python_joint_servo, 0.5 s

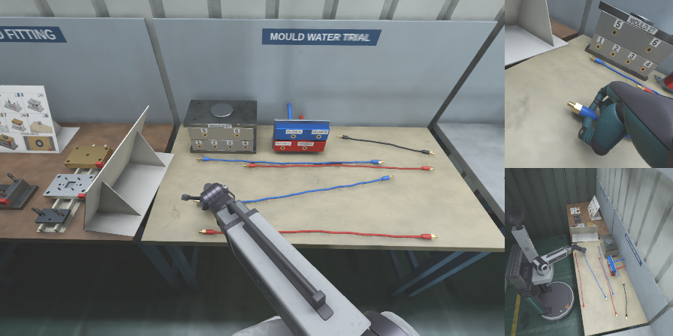R joints -36 75 43 -14 -39 50, 561 367 15, -4 28 -96, 100 -1 -5, 0, tips 18 36 103, 19 62 103, 7 32 70, -8 29 64, -17 31 57. Torso joints 695. Base. Camera 32 174 822, 66 1 -75, 2 -100 0
arm.servo_j([-0.626, 1.307, 0.043, -0.246, -0.687, 0.879])
arm.gripper.move(0.000)
arm.move_thumb(0.018, 0.036, 0.103)
arm.move_index(0.019, 0.062, 0.103)
arm.move_middle(0.007, 0.032, 0.070)
arm.move_ring(-0.008, 0.029, 0.064)
arm.move_little(-0.017, 0.031, 0.057)
torso.move(0.695)
base.move(0.000, 0.000, 0.000)

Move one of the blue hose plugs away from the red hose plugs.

arm.servo_j([-0.639, 1.276, 0.049, -0.253, -0.660, 0.888])
arm.move_thumb(0.021, 0.058, 0.086)
arm.move_index(0.023, 0.041, 0.089)
arm.move_middle(0.007, 0.033, 0.069)
arm.move_ring(-0.008, 0.029, 0.062)
arm.move_little(-0.016, 0.031, 0.058)
